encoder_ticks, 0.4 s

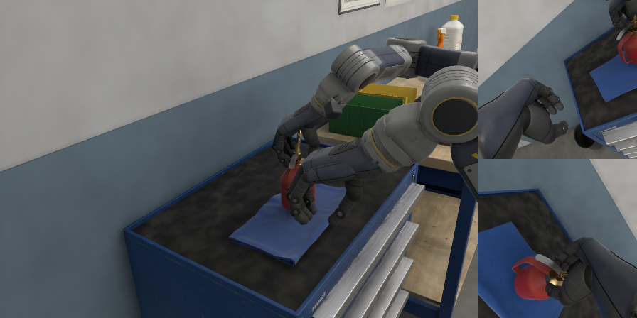R joints 64 92 -83 106 57 -88 63, 501 -340 140, -6 -12 -99, 90 -44 0, 31, tips 15 24 124, 21 68 126, 4 71 126, -12 62 122, -28 64 109. L joints -24 55 2 92 9 -101 -9, 542 -43 194, 13 -10 -99, -78 60 -17, 20, tips 15 -29 124, 21 -64 125, 4 -64 125, -13 -65 122, -28 -66 109. Torso joints 649. Camera 707 439 515, -9 -91 -41, -99 13 -6
2780,3093,1108,3249,2697,1049,2767,31,15,24,124,21,68,126,4,71,126,-12,62,122,-28,64,109,1770,2669,2069,3097,2153,903,1946,20,15,-29,124,21,-64,125,4,-64,125,-13,-65,122,-28,-66,109,649

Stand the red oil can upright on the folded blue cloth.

2782,3076,1091,3252,2676,1058,2773,16,17,50,115,20,52,121,4,60,122,-12,62,122,-28,64,109,1770,2668,2070,3097,2153,903,1946,20,15,-30,124,21,-64,125,4,-65,125,-12,-64,122,-28,-66,109,649
